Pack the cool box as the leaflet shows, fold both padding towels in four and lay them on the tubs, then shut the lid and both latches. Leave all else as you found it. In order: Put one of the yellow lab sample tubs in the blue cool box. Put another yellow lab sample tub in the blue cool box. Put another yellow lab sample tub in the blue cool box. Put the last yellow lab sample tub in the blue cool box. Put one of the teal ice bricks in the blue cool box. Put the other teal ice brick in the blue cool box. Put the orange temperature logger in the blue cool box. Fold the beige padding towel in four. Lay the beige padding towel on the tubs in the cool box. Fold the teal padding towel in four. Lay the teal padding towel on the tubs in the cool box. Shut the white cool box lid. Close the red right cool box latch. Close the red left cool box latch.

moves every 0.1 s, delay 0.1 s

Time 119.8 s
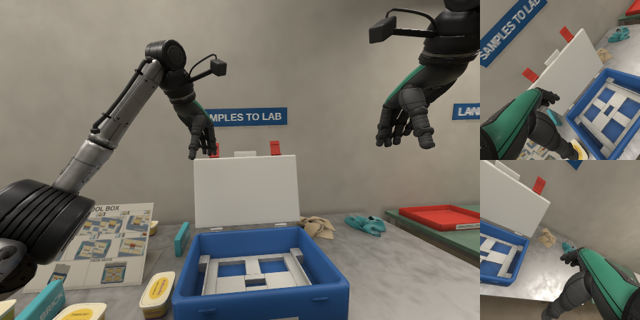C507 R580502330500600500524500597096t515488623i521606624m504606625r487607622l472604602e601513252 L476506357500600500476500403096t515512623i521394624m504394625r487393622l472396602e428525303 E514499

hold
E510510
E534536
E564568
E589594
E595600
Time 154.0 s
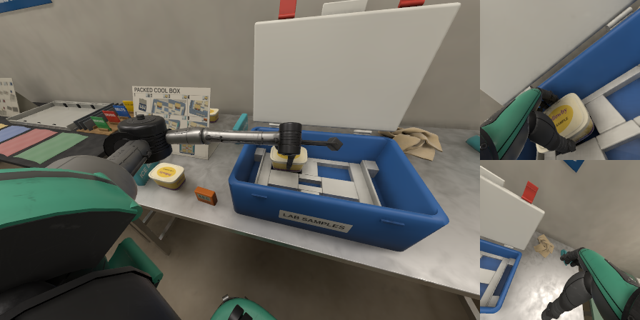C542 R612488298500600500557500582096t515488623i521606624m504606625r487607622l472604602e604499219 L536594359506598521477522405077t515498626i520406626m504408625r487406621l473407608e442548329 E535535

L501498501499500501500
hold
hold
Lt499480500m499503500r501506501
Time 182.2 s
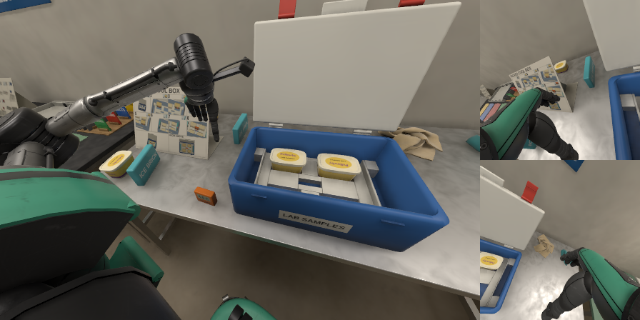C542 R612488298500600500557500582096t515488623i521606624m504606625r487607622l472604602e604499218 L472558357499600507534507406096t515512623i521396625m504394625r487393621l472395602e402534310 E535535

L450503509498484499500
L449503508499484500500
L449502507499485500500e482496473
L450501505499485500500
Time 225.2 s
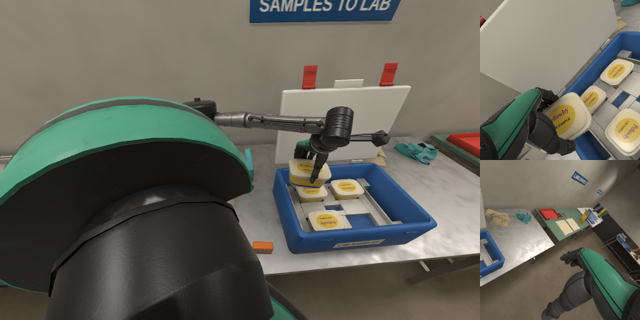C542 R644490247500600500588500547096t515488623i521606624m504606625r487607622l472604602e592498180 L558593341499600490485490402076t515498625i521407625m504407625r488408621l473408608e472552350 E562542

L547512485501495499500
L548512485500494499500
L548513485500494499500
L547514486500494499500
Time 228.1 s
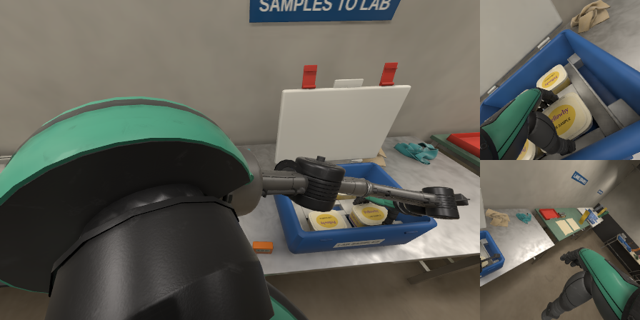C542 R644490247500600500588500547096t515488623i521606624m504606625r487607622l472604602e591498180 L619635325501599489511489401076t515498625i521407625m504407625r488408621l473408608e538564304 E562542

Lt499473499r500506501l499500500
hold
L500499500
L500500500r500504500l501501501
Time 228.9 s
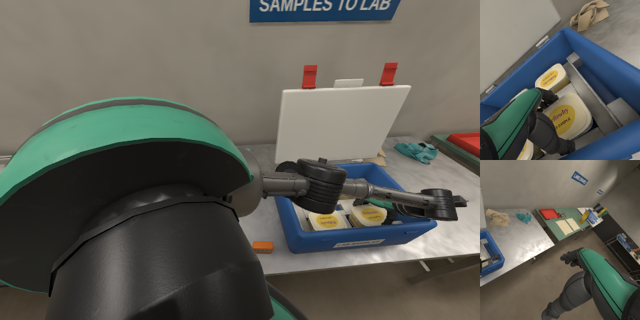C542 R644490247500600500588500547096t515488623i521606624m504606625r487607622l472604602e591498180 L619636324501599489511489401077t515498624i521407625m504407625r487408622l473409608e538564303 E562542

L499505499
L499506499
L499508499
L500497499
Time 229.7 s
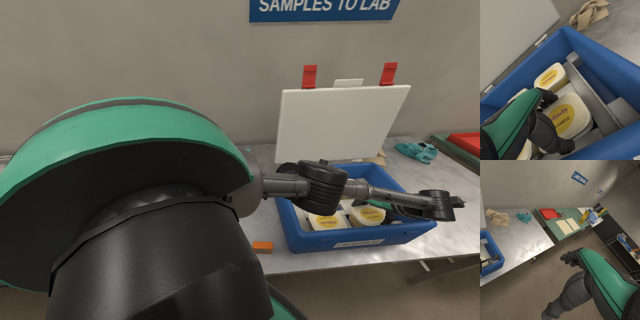C542 R644490247500600500588500547096t515488623i521606624m504606625r487607622l472604602e591498180 L619637325501599489511489401075t515497625i521406625m504407625r487408622l471408608e538565302 E562542

hold
hold
L500497500501500500500
L500497500502500500500
L499499500
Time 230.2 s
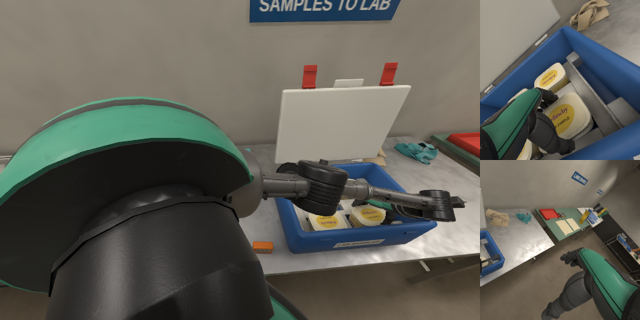C542 R644490247500600500588500547096t515488623i521606624m504606625r487607622l472604602e591498180 L619637325501599489511489401075t515497625i521406625m504407625r487408622l471408608e538565302 E562542

L499502500501500500500
L499504500
L500504499e503497496
L499505498e503497496
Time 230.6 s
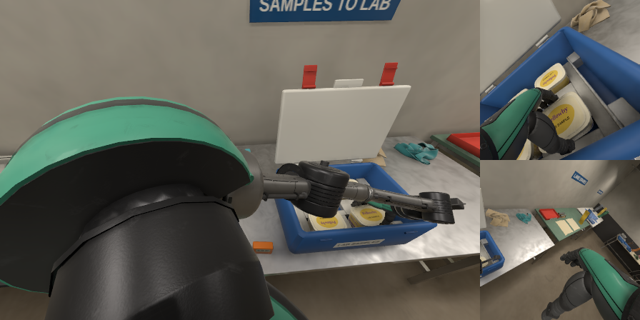C542 R644490247500600500588500547096t515488623i521606624m504606625r487607622l472604602e592498180 L619638325501600491511491401075t515497625i521406625m504407625r487408622l471408608e539565301 E562542

L499507498e503498495
L499509498i500516501r501506501l501502501e502500494
L500498499e500500501
Lt500478499e498502503
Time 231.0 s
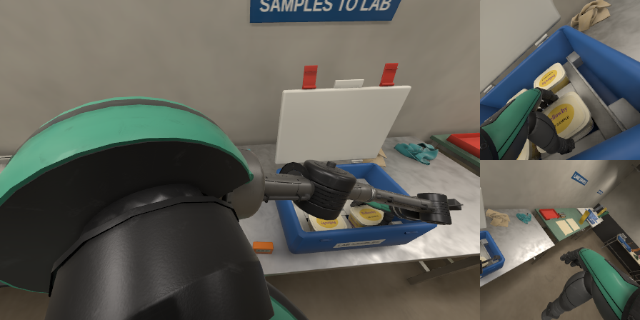C542 R644490247500600500588500547096t515488623i521606624m504606625r487607622l472604602e592498180 L620639326501600491511491401074t515495624i521406625m504408625r487409622l472408608e540563300 E562542

L501495498r500504500
hold
hold
hold
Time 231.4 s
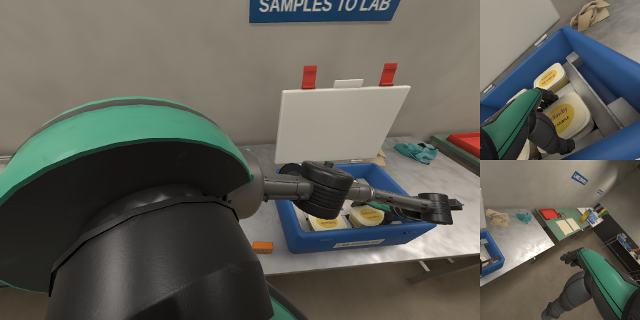C542 R644490247500600500588500547096t515488623i521606624m504606625r487607622l472604602e592498180 L619639325501600491511491401074t515496624i521407625m504408625r487409622l472408608e539564301 E562542

L499497500
L499496500501500500500
L499494500t499478500i500514501m500503500l500501500
L500493500502500500500
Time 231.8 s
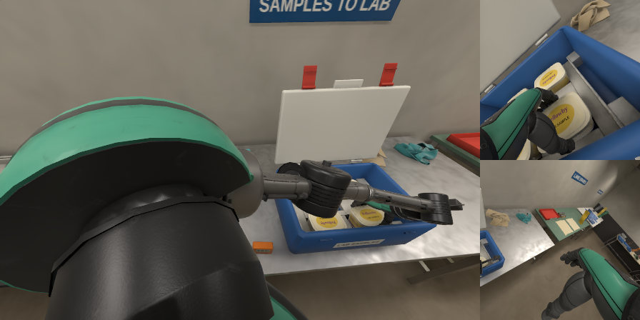C542 R644490247500600500588500547096t515488623i521606624m504606625r487607622l472604602e592498180 L619639325501600491511491401074t515496624i521407625m504408625r487409622l472408608e539564302 E562542

L500494500503500500500t500479500e502496502
L500495499505501500500t500477499e503496500
L500496500504501501500t500475499i500515501e502497498
L500497500503500501500m500504500r501504500e502498496
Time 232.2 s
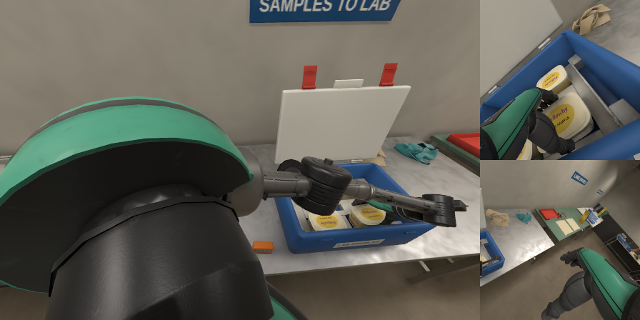C542 R644490247500600500588500547096t515488623i521606624m504606625r487607622l472604602e592498180 L619637325501600496511496401074t515497625i521407625m504408625r487409622l472408608e539564302 E562542

hold
L500498499501500500500
hold
hold
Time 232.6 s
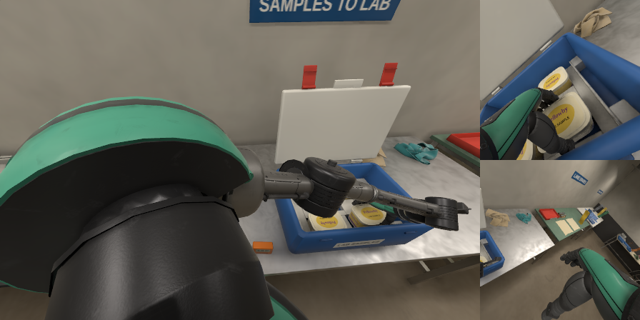C542 R644490247500600500588500547096t515488623i521606624m504606625r487607622l472604602e591498180 L619637325500600499511499401074t515496625i522407625m504408625r488409622l472408608e539563301 E562542

hold
L500499500
L500501499
L500502499
L499503499
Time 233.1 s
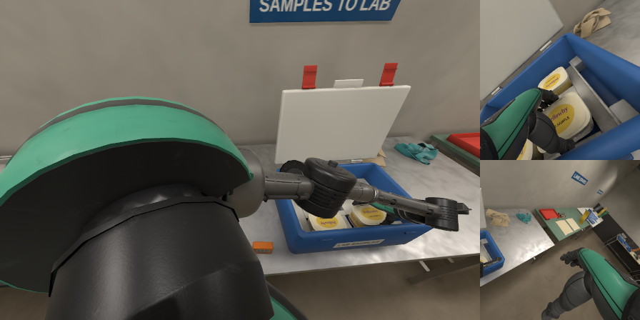C542 R644490247500600500588500547096t515488623i521606624m504606625r487607622l472604602e592498180 L619637325500600499510499401074t515496625i522407625m504408625r488409622l472408608e540563301 E562542

L499503499t501476499i499515501r500504500
L499503499
L499503500
L499504500
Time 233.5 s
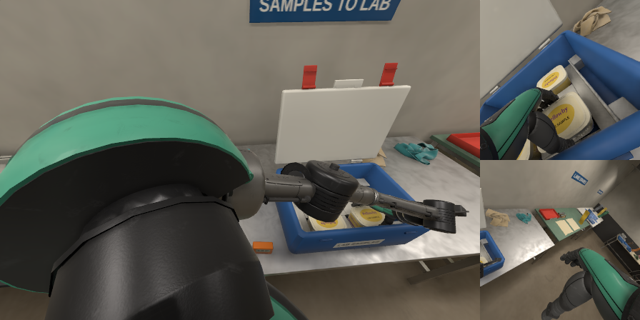C542 R644490247500600500588500547096t515488623i521606624m504606625r487607622l472604602e592498180 L619639325500600499510499401074t515496625i521407625m504408625r488409622l472408608e540564299 E562542

L499504500
L499504500
L500504499
L500504499
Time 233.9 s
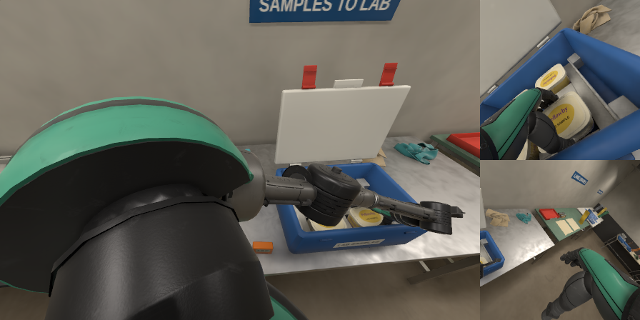C542 R644490247500600500588500547096t515488623i521606624m504606625r487607622l472604602e591498180 L619641325500600499510499401074t516496625i521407625m504408625r488409622l472408608e540564297 E562542

L499504499
L499504500
L498504500t499478499
L498504499
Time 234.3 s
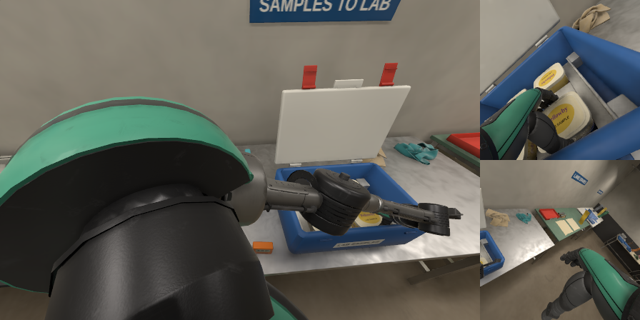C542 R644490247500600500588500547096t515488623i521606624m504606625r487607622l472604602e592498180 L619642325500600499510499401074t516496625i521407625m504408625r488409622l472408608e542563292 E562542

hold
L500499501500500500500
L499499500i499514501m500503500r500504500
hold
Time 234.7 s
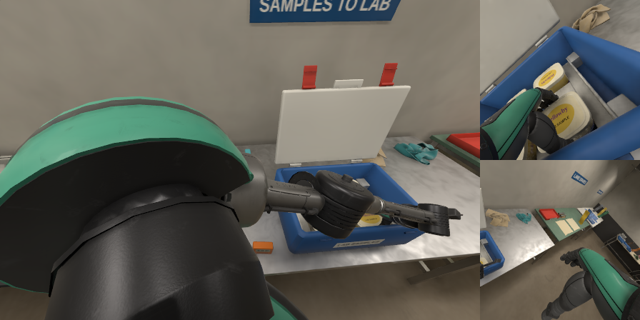C542 R644490247500600500588500547096t515488623i521606624m504606625r487607622l472604602e592498180 L619642325500600499510499400074t515496624i521407625m504408625r488409622l472408608e542563292 E562542

L499499500
hold
hold
L499499501t500482500i500512501
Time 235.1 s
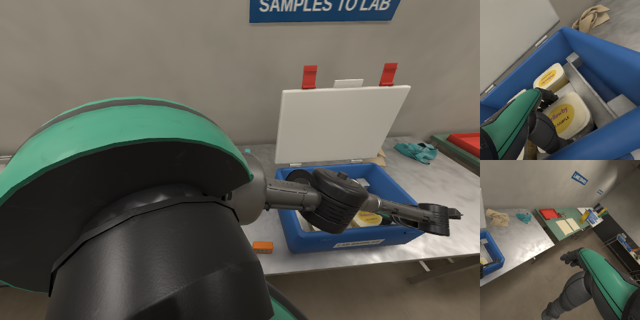C542 R644490247500600500588500547096t515488623i521606624m504606625r487607622l472604602e592498180 L619642325500600499510499400074t515497624i521407625m504408625r488409622l472408608e541564294 E562542

L498501502t500492501i500505501m500501500r500502500l500501500
Lt500501500i500499500m500499500r500499500l500499500
Ll500501500
Lt500501500i500498500m500498500r500497500l500498499
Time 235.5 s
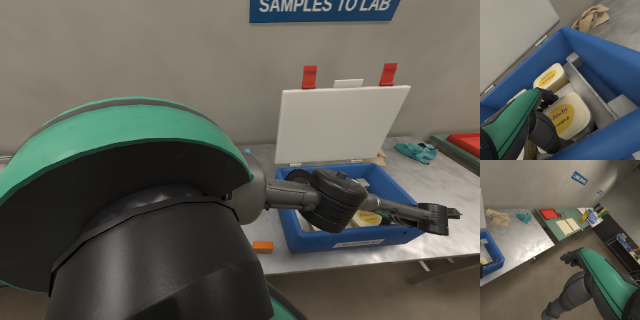C542 R644490247500600500588500547096t515488623i521606624m504606625r487607622l472604602e592498180 L619643326500600499510499400078t516499624i521406625m504408625r488409622l472408608e541564295 E562542

Li500498500m500497500r500497500l500497499
Lt499503500i500496500m500495500r500495500l500494498
Lt499505500i500496500m500495500r500495500l500493497
Li500498500r500496500l500496498
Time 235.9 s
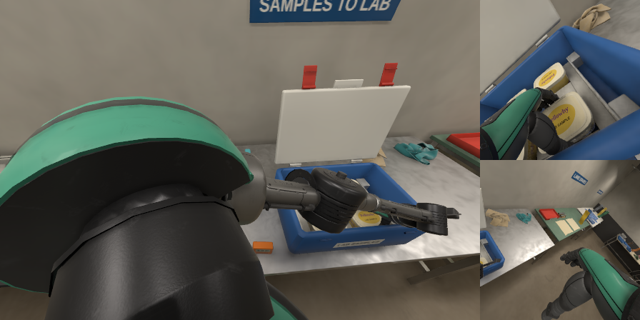C542 R644490247500600500588500547096t515488623i521606624m504606625r487607622l472604602e592498180 L619643326500600499510499401085t516502624i521402625m504404625r488404622l472404606e541564295 E562542

Lt499503500i500501500
L500498500
L500493500
L500486500t499501500l500499499
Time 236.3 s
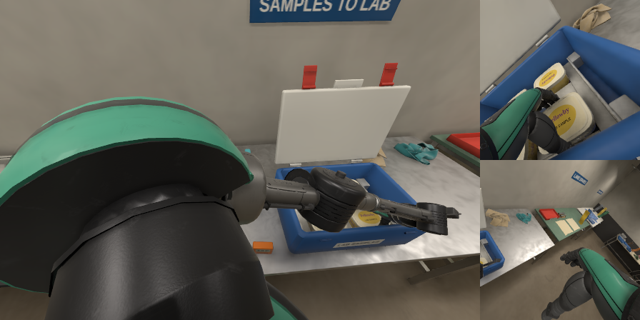C542 R644490247500600500588500547096t515488623i521606624m504606625r487607622l472604602e592498180 L619642326500600499510499401089t515506624i521402625m504402625r488402622l472402606e541564295 E562542

L500477500499500500500
L500471501
L499468502499501500500
L498468503498503500500t500499500
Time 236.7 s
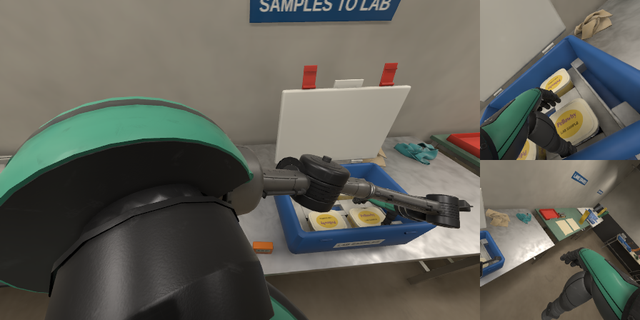C542 R644490247500600500588500547096t515488623i521606624m504606625r487607622l472604602e592498180 L619633326500600499510499401089t515506624i521402625m504402625r488402622l473404607e538563304 E562542

L495468504498503500500
L493468505498503500500
L492468506498503500500
L491470507498502500500e490488522
